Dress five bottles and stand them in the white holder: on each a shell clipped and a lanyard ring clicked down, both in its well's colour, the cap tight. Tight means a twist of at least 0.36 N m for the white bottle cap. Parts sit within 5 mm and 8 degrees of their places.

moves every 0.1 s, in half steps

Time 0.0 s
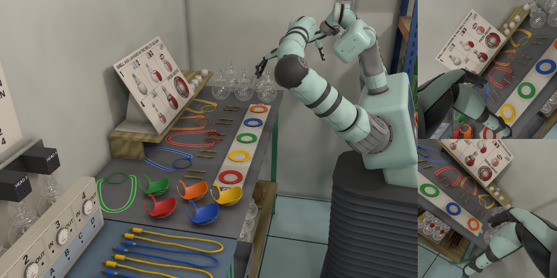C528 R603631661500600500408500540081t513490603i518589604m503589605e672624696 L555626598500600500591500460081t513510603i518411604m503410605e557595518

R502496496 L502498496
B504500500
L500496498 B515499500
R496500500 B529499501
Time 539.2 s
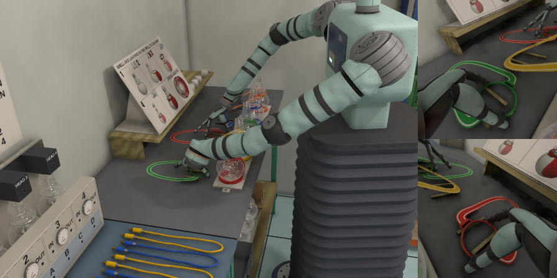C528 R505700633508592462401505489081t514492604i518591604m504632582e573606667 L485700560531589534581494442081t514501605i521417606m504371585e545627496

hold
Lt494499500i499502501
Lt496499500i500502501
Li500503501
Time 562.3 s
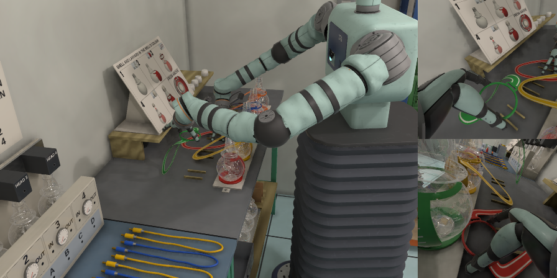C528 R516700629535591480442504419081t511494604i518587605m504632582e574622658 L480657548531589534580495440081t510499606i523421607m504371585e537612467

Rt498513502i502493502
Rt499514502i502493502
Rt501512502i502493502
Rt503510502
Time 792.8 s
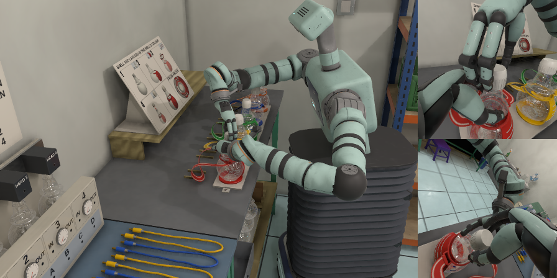C528 R514659550501600500529500404047t512509604i520569605m505569606e529642635 L514673549522564574593509464042t514488604i520438605m505429604e585651466

R502496502500420502500
R504498502500422502500
R504498502500448500500
R504496504500480500500
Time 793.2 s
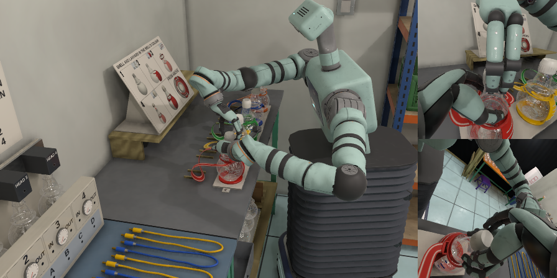C528 R514659550501600500574499432047t512509604i520569605m505569606e534636621 L514673549522564574593509464042t514488604i520438605m506429604e585651466

hold
R502496504
hold
hold
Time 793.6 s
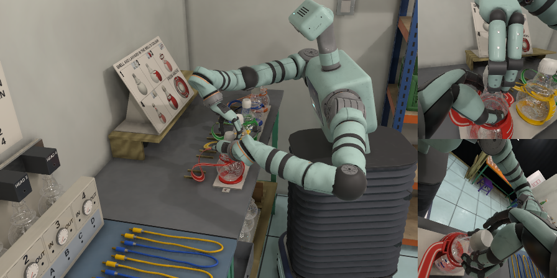C528 R514659550501600500575499434047t512509604i520569605m505569606e534635621 L514673549522564574593509464042t514488604i520438605m505429604e585651466

Lt501478496i499510498m500509499
Re505506490
Rt500502500i500498500m500497499
Rt500505500i500495500m500494499 Li499511498
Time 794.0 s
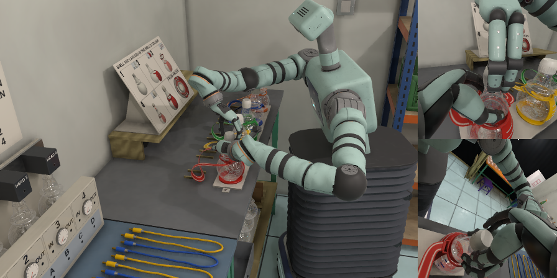C528 R514659550501600500575499434047t512510604i520569605m505569606e535636620 L514673549522564574593509464042t514488605i520438605m506429605e585651466

R502500502m500495500
Rt500505500i500495500m500495500
R504500502t500504500i500495500m500496500
Rt500504500m500495500
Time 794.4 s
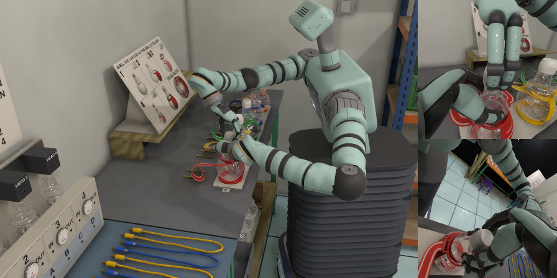C528 R514659550501600500575500434037t512514605i520564605m505563605e535636620 L514673549522564574593509464042t514488605i520438605m506429605e585651466

Rt500504500i500496500m500495500
Rt500499500i500496500m500495500
R504496504500504502500t501503500i500499500m500499500
R502496504500536502500t501513497i499496499m500495498e477510543
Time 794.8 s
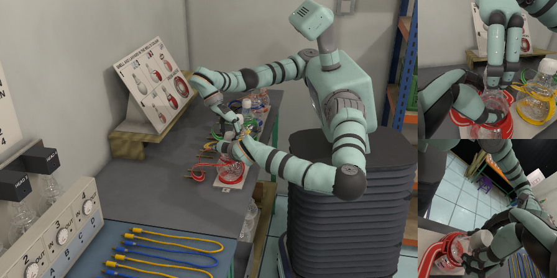C528 R514659550500600500571500430033t512515605i520560605m505560606e535637621 L514673549522564574593509464042t514488605i520438605m506429605e585651466

R502498504500574500500t502523494i499492498m500492496
R502500504500590500500t503526492i499489497m499489495
R502498502498592500500t503524493m499489496
R502498502498592500500i498488497m499488496
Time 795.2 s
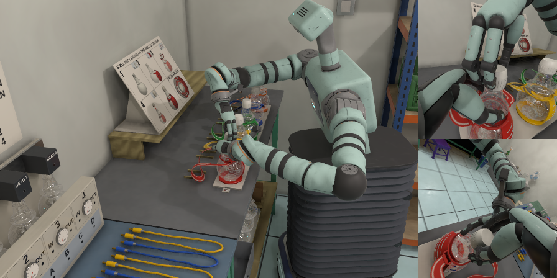C528 R514660550500600501511501401029t512518604i521560605m505559605e528641637 L514673549522564574593509464042t514488605i520438605m506430605e585651466

R502498502498592500500
R502498502498592500500t504524493
R502498502498594500500
R502498502500594500500 Lt500480496i499509498m499508499
